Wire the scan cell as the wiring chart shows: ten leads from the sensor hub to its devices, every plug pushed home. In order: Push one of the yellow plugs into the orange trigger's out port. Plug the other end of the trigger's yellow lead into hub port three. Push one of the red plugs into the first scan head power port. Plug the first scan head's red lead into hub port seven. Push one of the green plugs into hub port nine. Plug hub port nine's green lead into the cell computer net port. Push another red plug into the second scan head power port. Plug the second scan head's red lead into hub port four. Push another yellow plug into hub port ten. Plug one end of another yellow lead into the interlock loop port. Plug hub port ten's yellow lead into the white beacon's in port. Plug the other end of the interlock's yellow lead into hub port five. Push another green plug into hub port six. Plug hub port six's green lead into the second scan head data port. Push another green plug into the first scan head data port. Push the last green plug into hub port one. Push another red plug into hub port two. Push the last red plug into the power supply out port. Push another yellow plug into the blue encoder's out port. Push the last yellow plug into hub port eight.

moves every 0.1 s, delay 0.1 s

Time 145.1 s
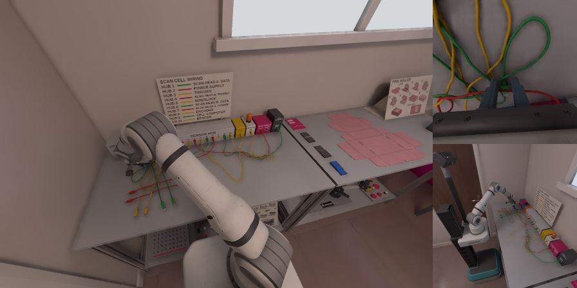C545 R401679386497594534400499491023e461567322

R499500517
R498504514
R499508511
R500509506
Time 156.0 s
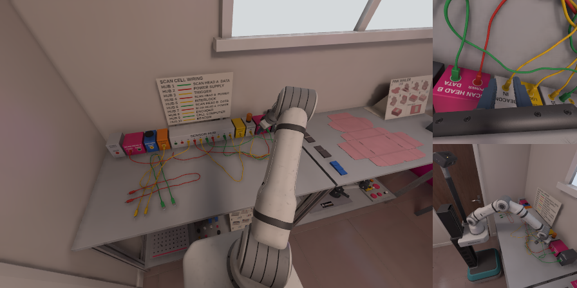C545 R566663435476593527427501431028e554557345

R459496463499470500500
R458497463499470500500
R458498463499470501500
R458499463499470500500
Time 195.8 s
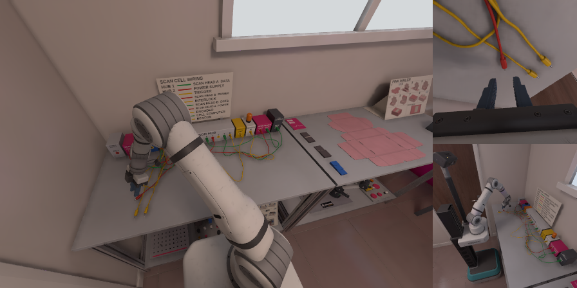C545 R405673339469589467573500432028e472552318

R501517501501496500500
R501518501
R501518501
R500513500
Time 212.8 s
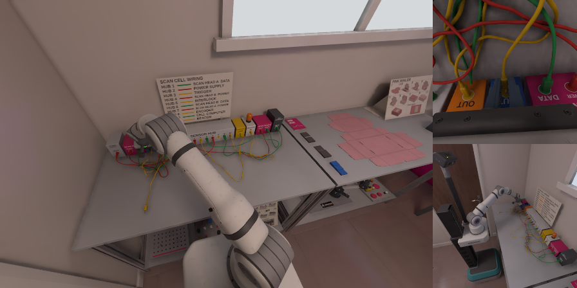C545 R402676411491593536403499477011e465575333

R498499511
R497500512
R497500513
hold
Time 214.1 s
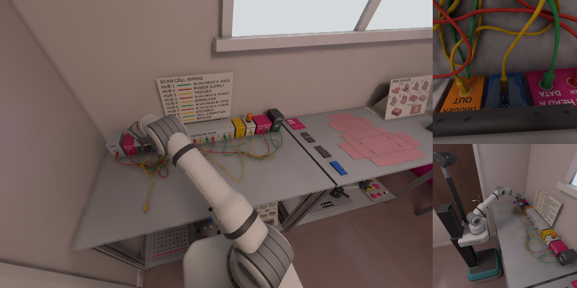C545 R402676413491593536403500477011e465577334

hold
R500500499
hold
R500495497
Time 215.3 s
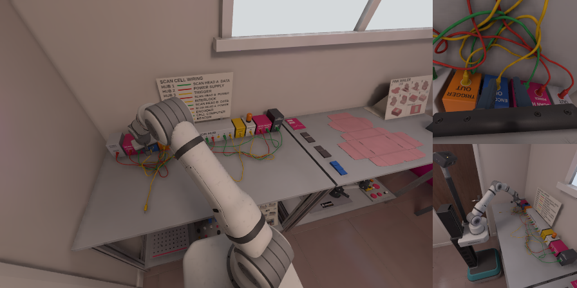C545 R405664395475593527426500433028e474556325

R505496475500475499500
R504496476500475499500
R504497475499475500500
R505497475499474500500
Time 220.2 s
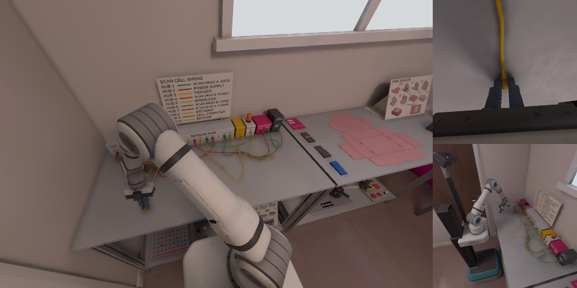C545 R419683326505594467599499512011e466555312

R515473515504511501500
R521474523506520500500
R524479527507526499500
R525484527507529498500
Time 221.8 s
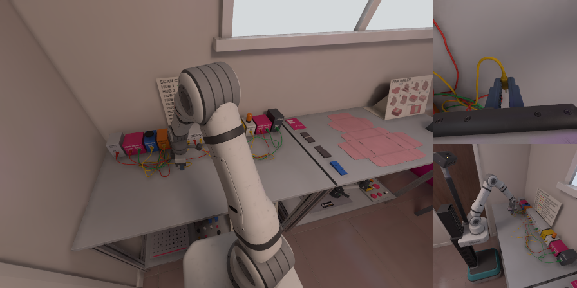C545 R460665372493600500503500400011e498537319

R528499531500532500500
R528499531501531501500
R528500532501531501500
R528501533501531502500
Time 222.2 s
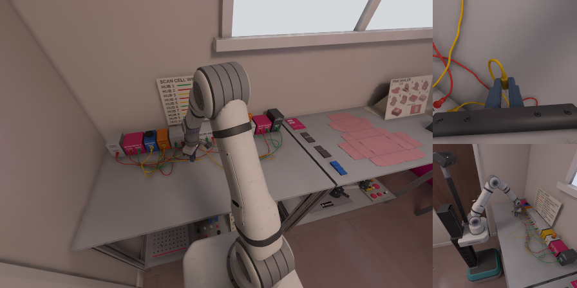C545 R472664386493600503456500410011e504539325

R529502533502531503500
R529503534503531503500
R530503535505530503500
R530504535506530503500
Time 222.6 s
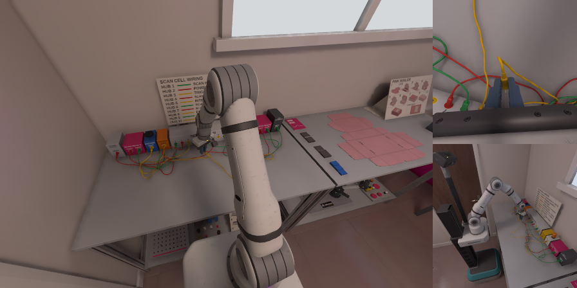C545 R485666401491599511420500439011e510542331

R530505535507528503500
R528506534507525503500
R521505526506519502500
R513503517504511501500
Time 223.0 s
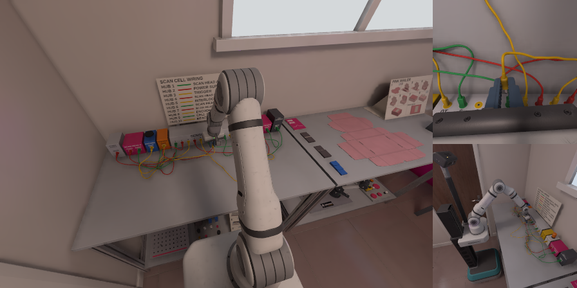C545 R497668415493597523404499473011e515545336

R506501507502505500500
R502500502
hold
hold
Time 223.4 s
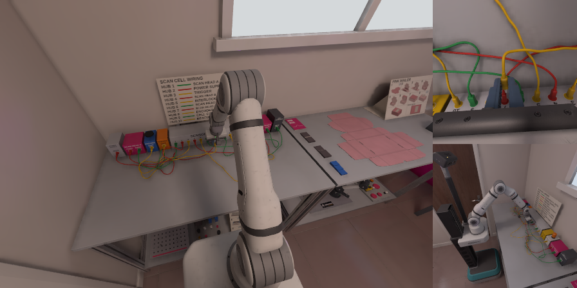C545 R498669417494597525403500477011e515546337

R506502507502500500500
R512505516504501501500
R519510525506500502500
R521514530507500502500
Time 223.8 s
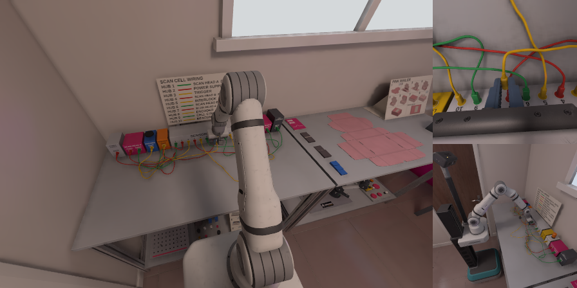C545 R503671423492595530403499477011e518549341

R516515525506500501500
R508512515
R502506506
hold
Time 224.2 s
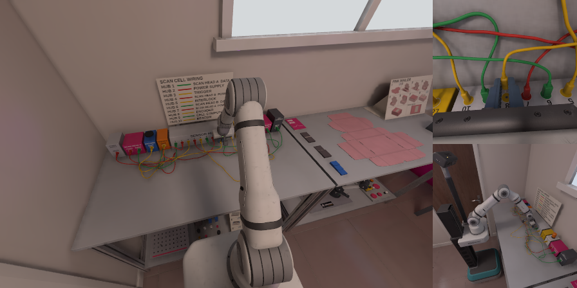C545 R507676431492593535403500477011e520554346

hold
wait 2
R499500504
R498499508501500500500
R497500509
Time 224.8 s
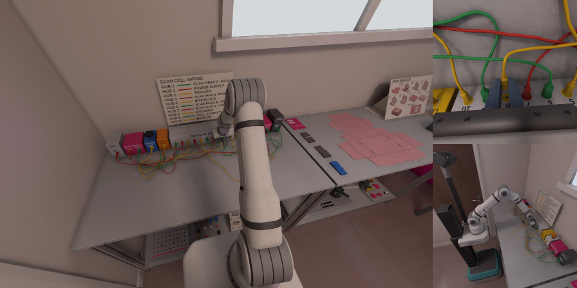C545 R507676432492593535403500477011e520555346

R498499508
R498499507
R498499508
R498500509
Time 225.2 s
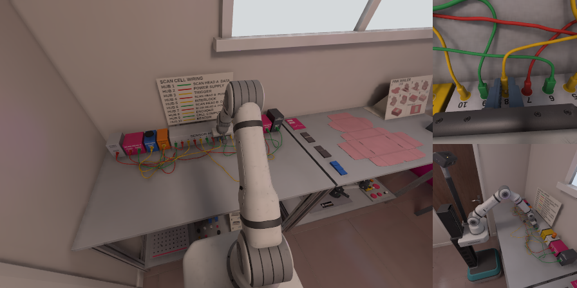C545 R506676435492593536403500477011e519557348

R497500511
R497500512
R497500512
R497500512
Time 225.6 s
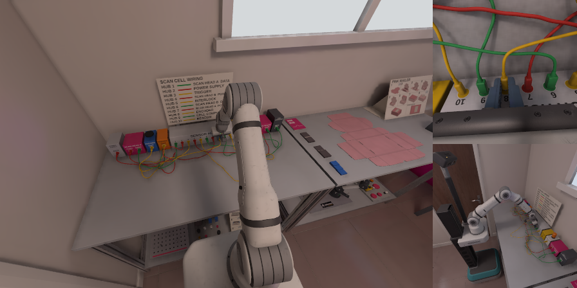C545 R505676438492594534403500478011e519559350

R498500507
R499500503
R500500499
R500500498
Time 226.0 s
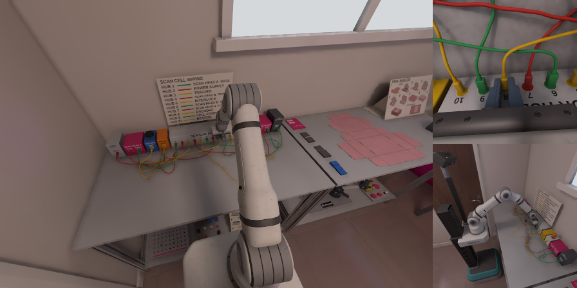C545 R505676438492593535403500477011e519558349

hold
hold
R500500498499500500517
hold
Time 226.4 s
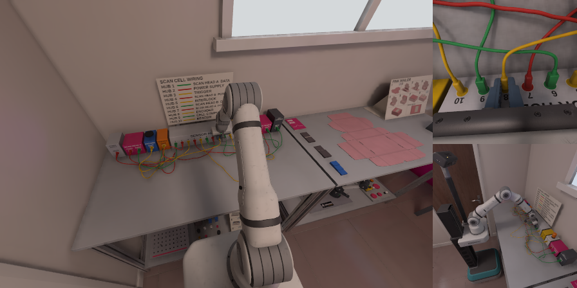C545 R505676438492593536403500478011e519558349

hold
hold
hold
hold
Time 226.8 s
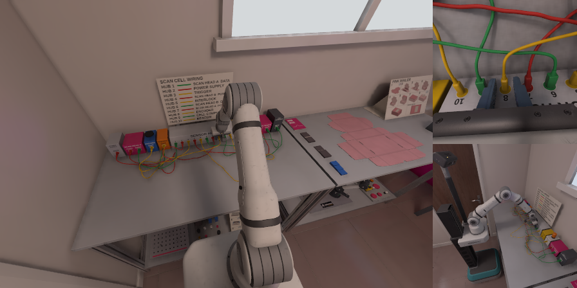C545 R505676438492593535403500478028e519558349

R500494498
R498484496
R491472489501500500500
R480463479502500500500
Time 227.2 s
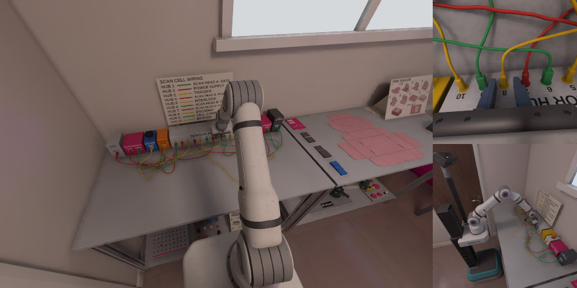C545 R503670435492593536403500478028e518553345

R470461471502500500540
R463466467503500501540
R459472466503500501540
R457477465503500501540
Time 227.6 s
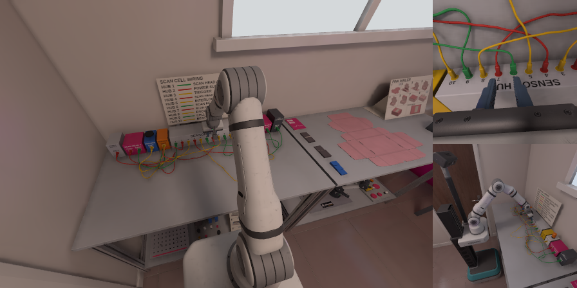C545 R488655422491591540403500478039e513541330

R456480465503500501540
R456483464503500501540
R457487466503499501534
R458490468502500501500
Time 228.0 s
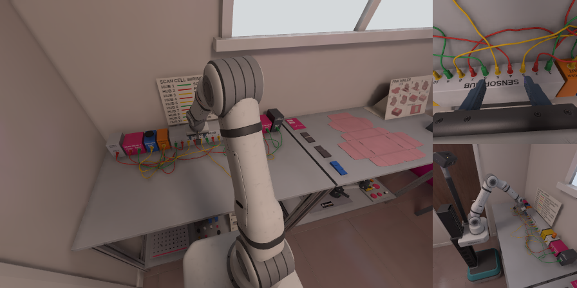C545 R469647407489589545403500477075e506534317

R465494474501500501500
R477498482
R488500490
R495501496500500500500
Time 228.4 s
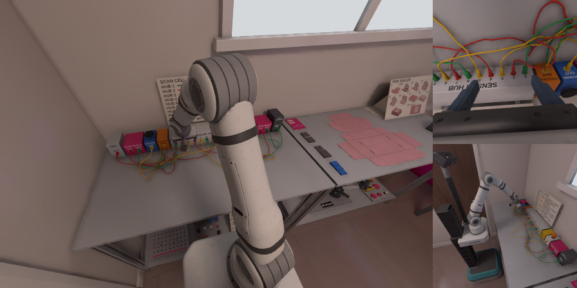C545 R458646398489588545403500477091e502532312

hold
hold
hold
hold
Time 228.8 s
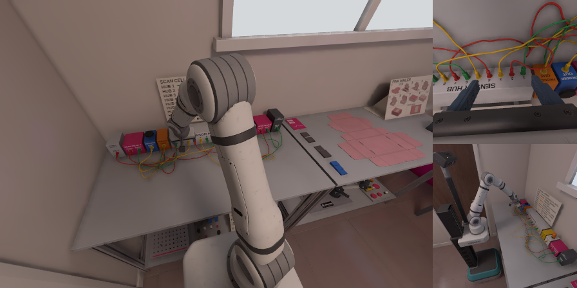C545 R458646398489588546403500477091e502532312

hold
hold
hold
hold
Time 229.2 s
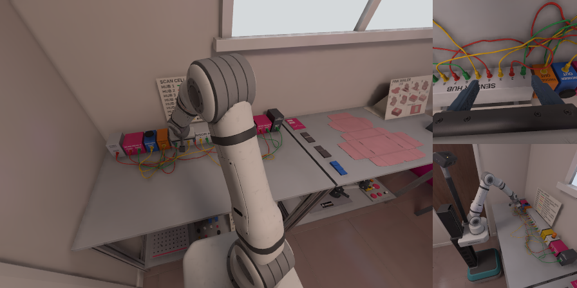C545 R458646398489588546403500477091e502532312

hold
hold
hold
hold
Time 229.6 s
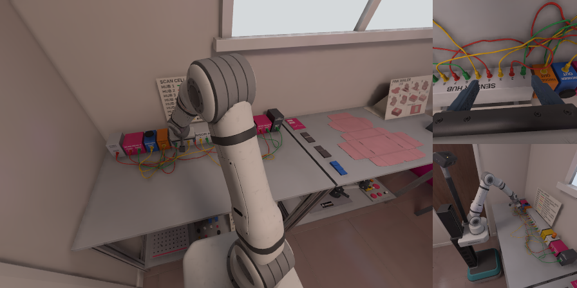C545 R458646398489588546403500477091e502532312

done
